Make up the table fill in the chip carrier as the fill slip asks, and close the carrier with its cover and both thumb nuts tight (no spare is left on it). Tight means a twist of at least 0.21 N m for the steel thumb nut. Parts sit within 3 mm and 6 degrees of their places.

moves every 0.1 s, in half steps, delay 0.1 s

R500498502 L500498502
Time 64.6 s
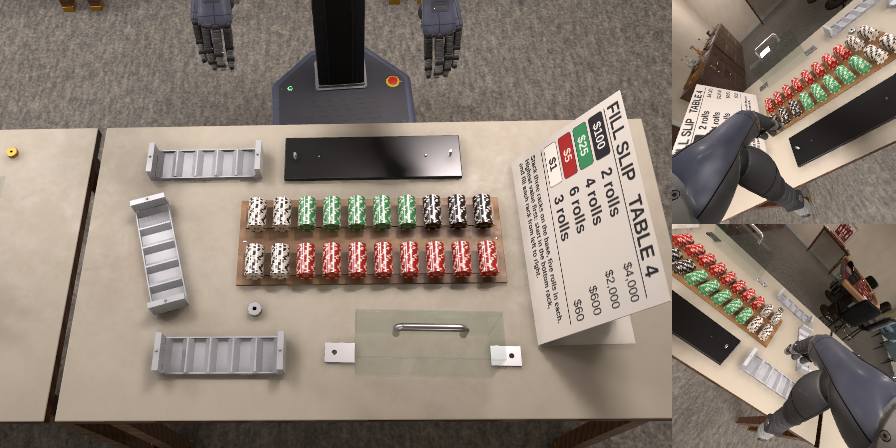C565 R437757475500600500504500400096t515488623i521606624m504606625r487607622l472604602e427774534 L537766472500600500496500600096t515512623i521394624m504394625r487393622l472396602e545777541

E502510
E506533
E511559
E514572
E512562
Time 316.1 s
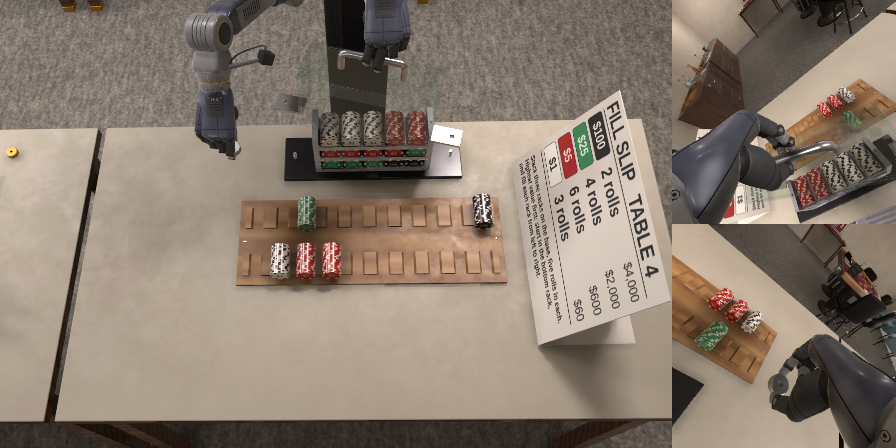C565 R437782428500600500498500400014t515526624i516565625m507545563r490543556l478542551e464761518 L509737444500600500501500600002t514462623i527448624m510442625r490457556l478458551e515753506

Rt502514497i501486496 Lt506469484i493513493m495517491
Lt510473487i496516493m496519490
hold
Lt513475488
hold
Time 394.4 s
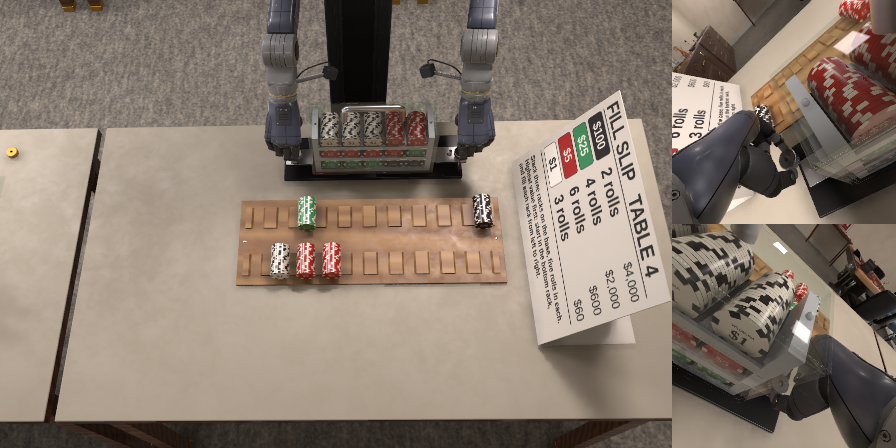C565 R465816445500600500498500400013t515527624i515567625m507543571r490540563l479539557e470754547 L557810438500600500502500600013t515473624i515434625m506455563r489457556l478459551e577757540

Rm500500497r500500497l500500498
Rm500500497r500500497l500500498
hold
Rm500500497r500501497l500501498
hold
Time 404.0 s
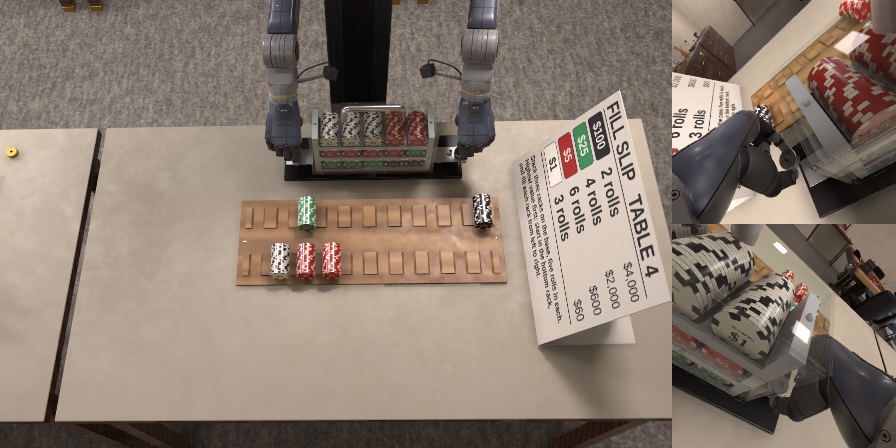C565 R465816444500600500498500400018t507524625i524570625m507545570r490541563l479541556e470754547 L557810438500600500502500600013t515473624i515434625m506455563r489457556l478459551e577757540

Rt490509499i509491499
Rt500510499i501490499 Lt500487497
Rt507511499i495490498
Rt509510500i494490498
Rt509506500i495494498
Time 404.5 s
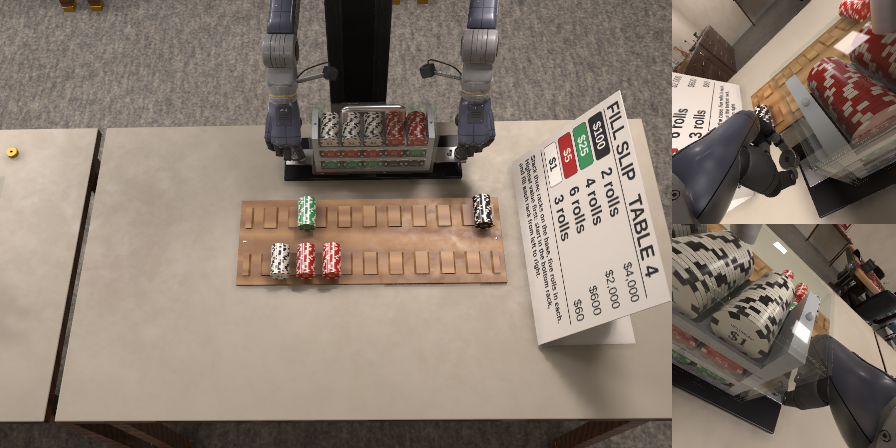C565 R465816444500600500498500400003t499534624i530558625m507545570r490541563l479541556e470754547 L557810438500600500502500600013t514473624i515434625m506455563r489457556l478459551e577757540

R500500500t510505500i495495498
Rt511505499i494496498
Rt511505499i493496498
Rt512506498i492495497
Rt512507498i492494497
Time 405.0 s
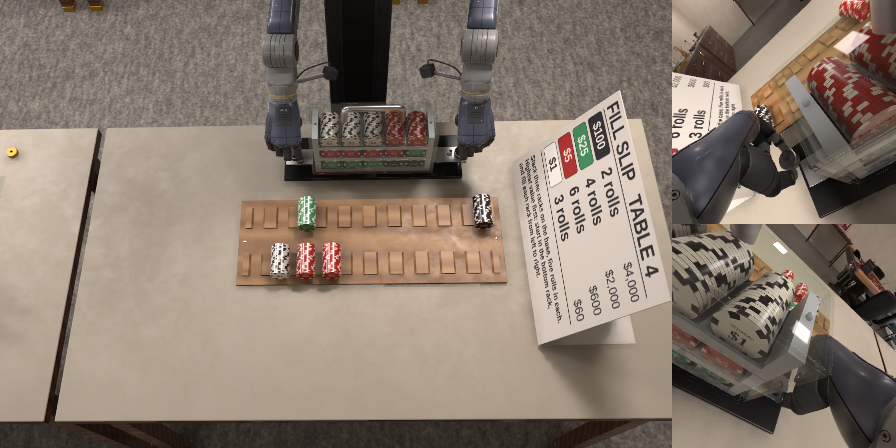C565 R465816444500600500498500400010t505529625i524563625m507545570r490541563l479541556e470754547 L557810438500600500502500600013t514473624i515434625m506455563r489457556l478459551e577757540

Rt512508497i493493497
Rt511510498
Ri498492498
Rt504498500i498503501 Lt503487496
Rt503496499i499506500
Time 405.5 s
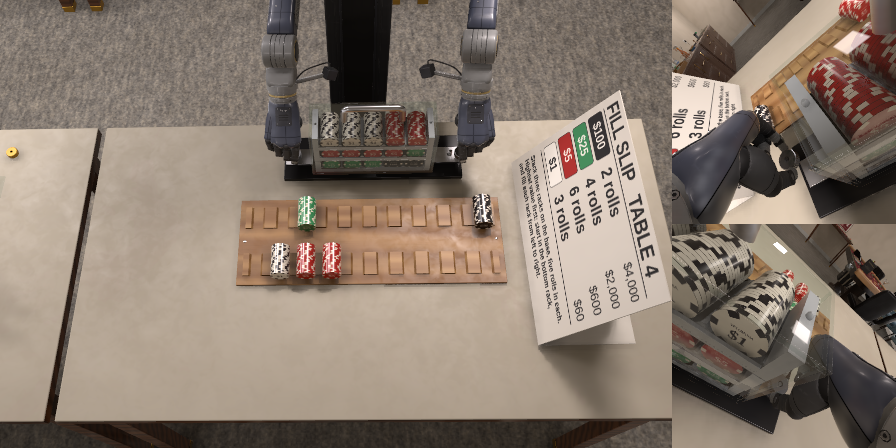C565 R465816444500600500498500400014t515527625i515566625m507545570r490541563l479541556e470754547 L557810438500600500502500600013t514473624i515434625m506455563r489457556l478459551e577757540

Rt500496500
Rt493498500i506503500
Rt485502500i513498500
Rt483507500i517493500
Rt487509500i512491500
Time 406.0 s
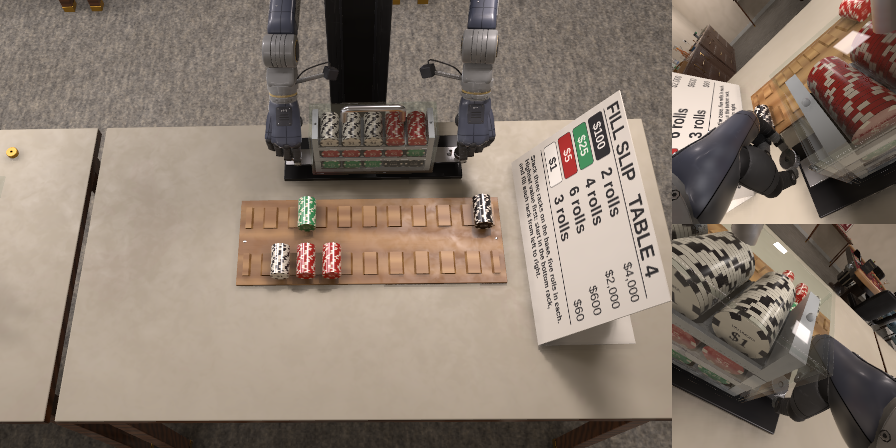C565 R465816444500600500498500400017t503525625i527568625m507545570r490541563l479541556e470754547 L557810438500600500502500600013t516473624i515434625m506455563r489457556l478459551e577757540

Rt496510500i504491500
Rt505511499i497490498
Rt509511499i494489497 Lt500487497
Rt510507500i495493498
Rt509506500i495494498
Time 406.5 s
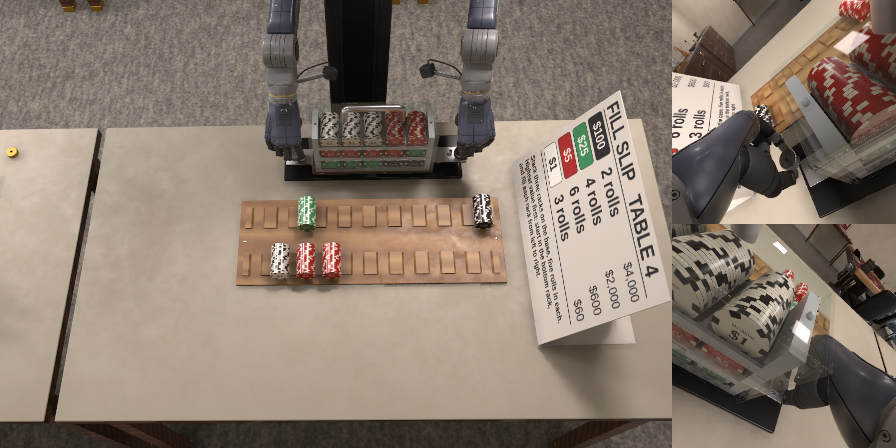C565 R465816445500600500498500400003t499533625i530559625m507545570r490541563l479541556e470754547 L557810438500600500502500600013t515473624i515434625m506455563r489457556l478459551e577757540

Rt510505500i494495498
Rt510505499i493495498
Rt512506498i493495497
Rt513507497i493495497
Rt512508497i493494497
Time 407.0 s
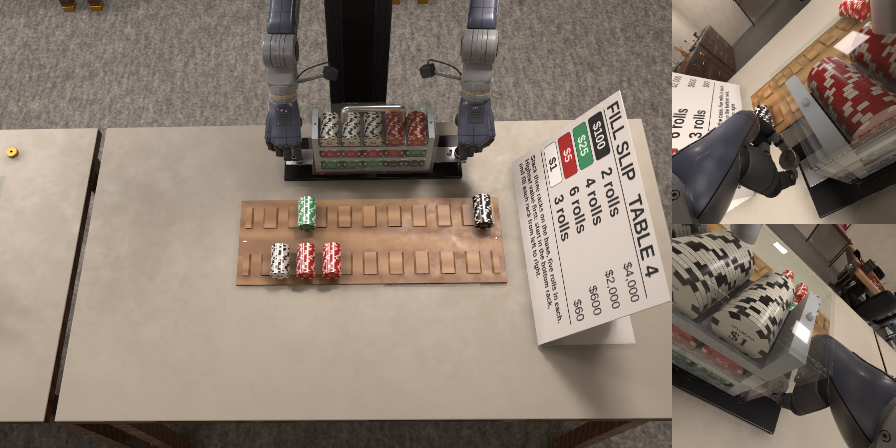C565 R465816444500600500498500400011t506528625i523564625m507545570r490541563l479541556e470754547 L557810438500600500502500600013t515473624i515434625m506455563r489457556l478459551e577757540

Rt511509498i493493498
Rt509510498i496492498
Rt505500500i498502500
Rt503497500i499505500
Rt502496500i499505500
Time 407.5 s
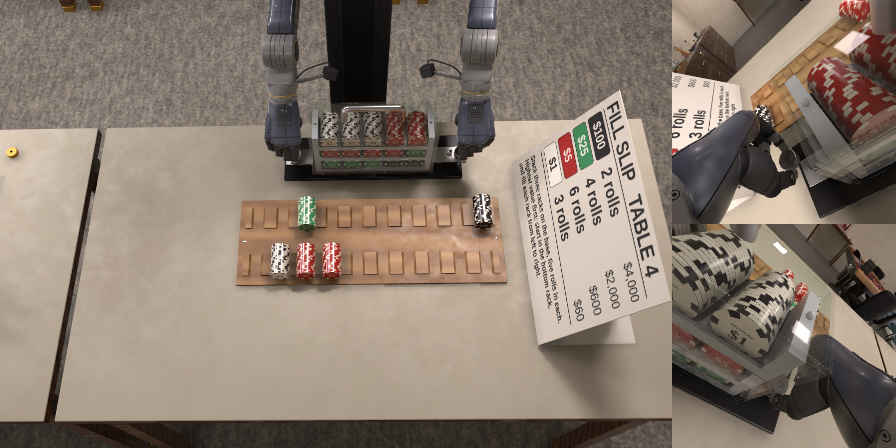C565 R465816444500600500498500400016t515525625i515568625m507545570r490541563l479541556e470754547 L557810438500600500502500600013t515473624i515434625m506455563r489457556l478459551e577757540

Rt496497500i503503500
Rt488501500i510499500
Rt483506500i516495500
Rt484509499i515492500
Rt493509499i508492499
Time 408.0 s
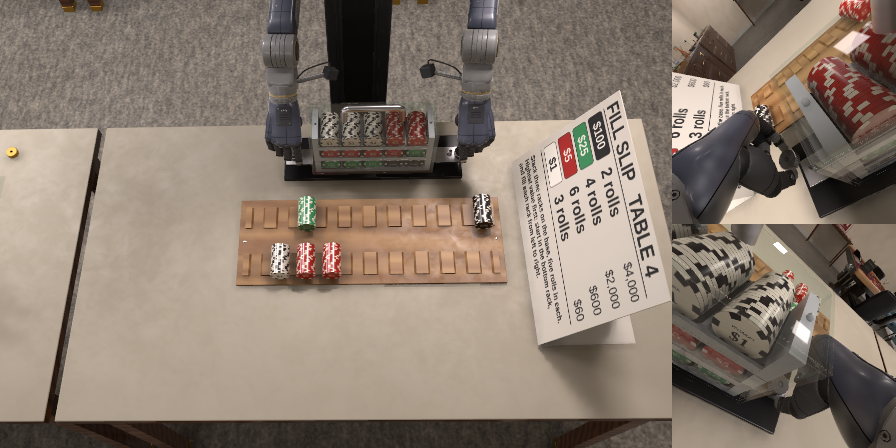C565 R465816444500600500498500400013t500527625i530566625m507545570r490541563l479541556e470754547 L557810438500600500502500600013t515473624i515434625m506455563r489457556l478459551e577757540

Rt501510500i499491499
Rt508511500i494489498 Lt503487497
Rt510507500i494492498
hold
Rt509506500i495495498
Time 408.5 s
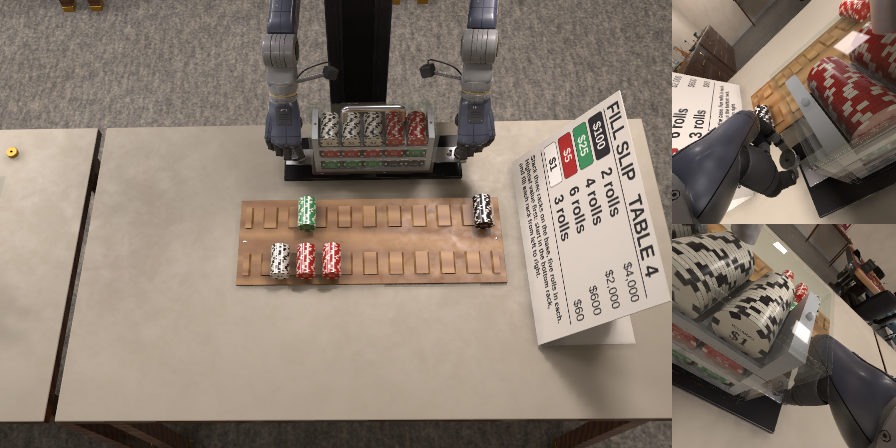C565 R465816445500600500498500400004t500532625i529559625m507545570r490541563l479541556e470754547 L557810438500600500502500600013t516473624i515434625m506455563r489457556l478459551e577757540

Rt510506499i494495498
Rt511506498i493495497
Rt513507498i493495497
Rt513508497i493494497
Rt512509498i493493498 Lt500487497
